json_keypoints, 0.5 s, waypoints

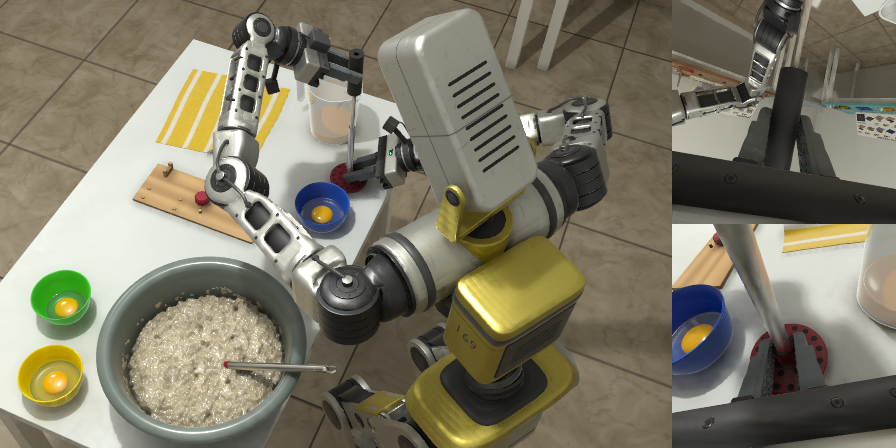R 482 -95 25, 55 67 -50, 77 -64 0, 21. L 487 -89 316, -38 -78 -50, 90 -44 -1, 27. Base. Camera -449 614 1403, 48 -35 -80, -56 -83 3
{"right": {"points": [415.8, -175.3, 85.3, 466.0, -82.0, 25.4, 497.7, -108.0, 25.4]}, "left": {"points": [532.8, 4.8, 375.5, 508.1, -98.9, 315.8, 466.0, -78.5, 316.1]}, "base": [0.0, 0.0, 0.000]}

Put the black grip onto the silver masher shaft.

{"right": {"points": [415.6, -175.2, 85.4, 474.0, -88.5, 25.5, 489.4, -101.2, 25.5]}, "left": {"points": [532.6, 5.2, 335.4, 495.8, -92.8, 275.8, 477.8, -84.0, 275.9]}, "base": [-0.2, -0.1, 0.000]}
